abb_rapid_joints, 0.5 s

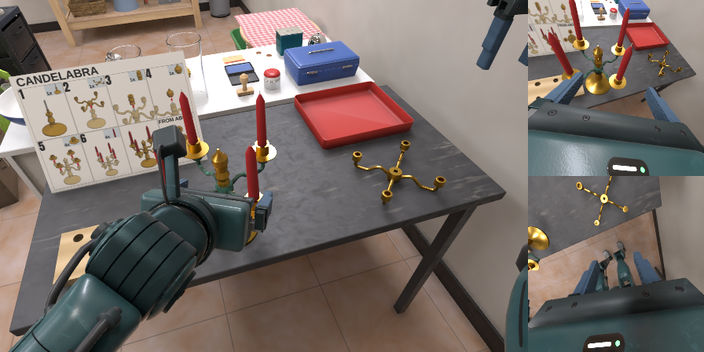R joints 133 60 -114 112 -66 96 -112, 390 -279 397, 0 0 -100, -34 -94 0, 60. L joints 45 82 -53 140 55 -37 30, 422 191 305, 66 -51 -55, -62 -78 -2, 110. Torso joints 481. Base. Camera 131 268 635, 64 -30 -71, -46 -89 -3
T_ROB_R: MoveAbsJ [133.3,60.5,-114.0,112.0,-65.9,95.9,-111.8], vmax, fine, tool0;
T_ROB_R: g_MoveTo 60.1;
T_ROB_L: MoveAbsJ [45.4,82.4,-52.8,140.1,55.1,-37.2,30.0], vmax, fine, tool0;
T_ROB_L: g_MoveTo 110.0;
Set_torso [481.3];
Set_base [0.0,0.0,0.0];

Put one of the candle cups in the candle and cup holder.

T_ROB_L: MoveAbsJ [45.4,82.4,-53.0,139.8,56.6,-38.4,30.2], vmax, fine, tool0;
